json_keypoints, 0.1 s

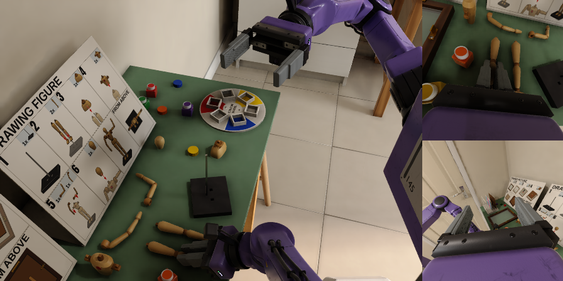R 447 -136 411, 61 79 -7, 78 -62 -8, 94. L 568 -11 20, 77 -27 -57, -33 -94 0, 15. Base. Camera 527 435 807, -2 -71 -71, -100 2 0
{"right": {"points": [373.5, -230.6, 419.5, 402.1, -101.0, 415.5, 491.6, -171.1, 406.8]}, "left": {"points": [474.8, 21.2, 88.5, 562.0, -27.9, 20.0, 573.5, 5.2, 19.8]}, "base": [0.0, 0.0, 0.000]}

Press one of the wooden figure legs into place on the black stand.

{"right": {"points": [373.5, -230.5, 419.5, 402.1, -100.9, 415.5, 491.6, -171.0, 406.9]}, "left": {"points": [474.9, 21.2, 97.4, 564.4, -21.1, 28.8, 571.2, -1.8, 28.7]}}
